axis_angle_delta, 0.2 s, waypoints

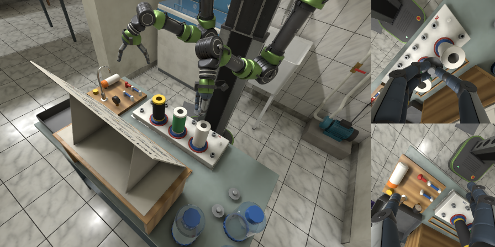R 319 -420 202, 0 0 -100, -61 79 0, 126, tips 0 -75 145, 12 74 146, -12 74 146. L 450 42 224, 0 0 -100, 82 57 0, 8, tips 0 12 145, 12 -14 146, -12 -11 146. Base. Camera 971 207 750, -60 -25 -76, -51 85 12

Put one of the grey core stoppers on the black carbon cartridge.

right position: 0.0 0.0 0.0; thumb: 0.0 0.0 0.0; index: 0.0 -0.1 0.0; middle: 0.0 -0.1 0.0
left position: 0.8 -11.2 1.0; rotation: -0.97 0.22 -0.14 0.4; gripper: 0.0; thumb: 0.0 -0.7 -0.2; index: 0.0 0.6 -0.2; middle: 0.0 0.5 -0.2
base: 0.0 0.0 0.0
